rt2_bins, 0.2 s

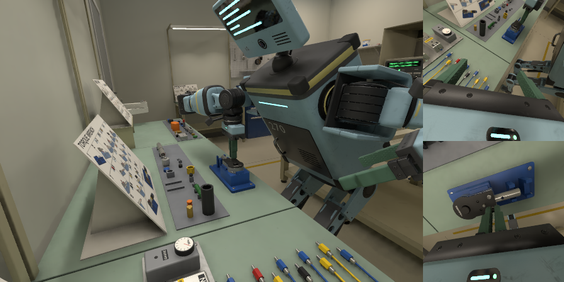R 313 -44 84, 0 -1 -100, -6 -100 1, 7. L 274 406 195, 34 -75 -58, -91 -41 0, 110. Base. Camera 631 651 368, -31 -91 -28, -94 34 -6

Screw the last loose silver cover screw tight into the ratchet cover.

0 129 129 128 128 128 59 255 128 128 128 128 128 128 0 128 128 128
